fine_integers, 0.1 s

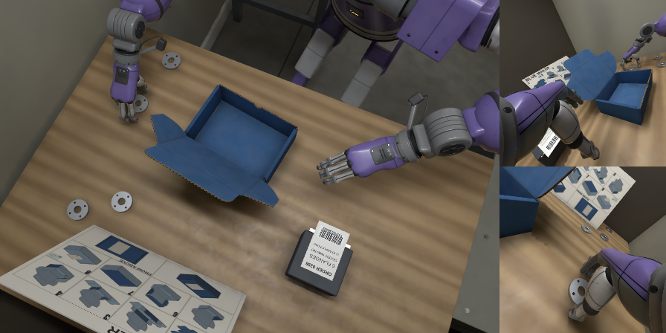R 540 -333 815, 1 1 -100, 93 35 1, 72, tips 15 3 125, 24 90 126, 6 90 126, -10 40 66. L 398 201 965, 12 -29 -95, -84 49 -25, 89, tips 15 5 124, 21 -99 125, 4 -99 125, -13 -99 122. Base. Camera 724 207 1792, -23 -19 -96, -61 79 -1
53956,-33327,81453,17810,25804,180,7175,1512,316,12464,2365,9022,12562,591,8962,12551,-992,4011,6595,39760,20099,96475,14948,-26797,4833,8923,1472,521,12413,2097,-9897,12540,371,-9907,12527,-1289,-9939,12161,0,0,0

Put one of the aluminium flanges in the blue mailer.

53945,-33329,81458,17803,25790,207,6918,1510,519,12464,2365,8822,12562,591,8662,12551,-971,4013,6651,39749,20107,96486,14948,-26798,4835,8906,1472,545,12409,2090,-9827,12493,370,-9868,12508,-1287,-9955,12158,-1,1,0
